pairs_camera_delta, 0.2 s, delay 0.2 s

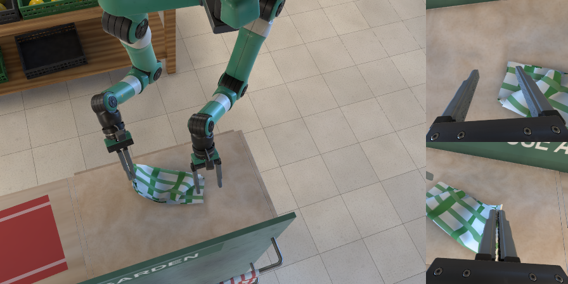R -259 106 1320, 28 91 30, -90 36 -25, 3. L -14 147 1371, 9 81 58, -94 25 -21, 64. Base. Camera 2488, 8 -45 -89

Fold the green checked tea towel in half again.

R: position x=-27 y=-69 z=+62 rotation rx=-4.4 ry=+2.1 rz=-1.2 grip=-3 | L: position x=+0 y=+0 z=+0 rotation rx=-0.1 ry=+0.0 rz=+0.0 | base forward=+0 left=+0 turn_left=+0.0
